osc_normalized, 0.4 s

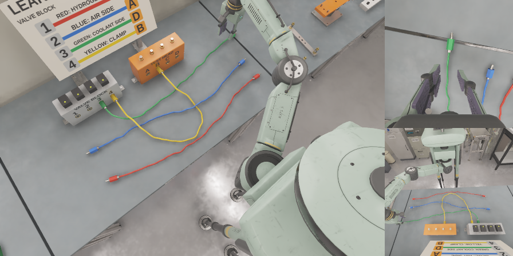R 761 -369 75, 0 1 -100, -99 -16 0, 38. Base. Camera 313 264 902, 22 -26 -94, -63 -78 7

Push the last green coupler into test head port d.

[0.026, -0.265, -0.099, -0.005, 0.010, -0.186, 0.36, 0.000, 0.000, 0.000]
